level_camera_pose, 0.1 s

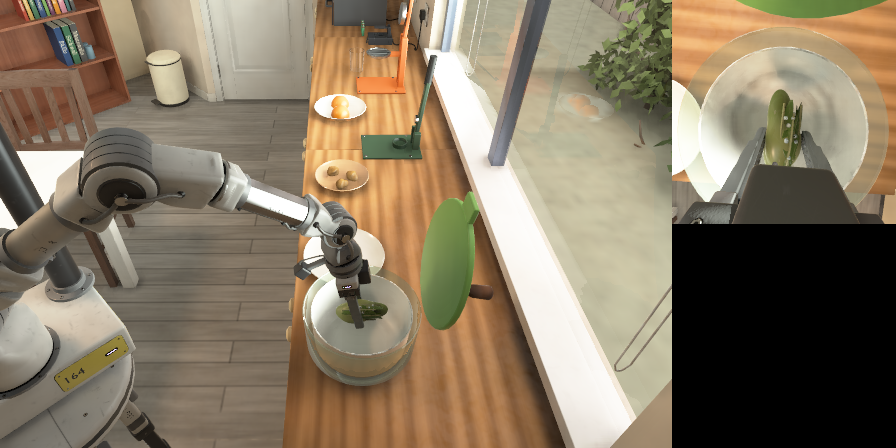R 46 768 595, 20 98 0, -1 0 -100, 44. Camera 1786, 0 66 75, 100 0 0
R511692399520598500499500400044

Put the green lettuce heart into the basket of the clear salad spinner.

R511703399521598500499500400040
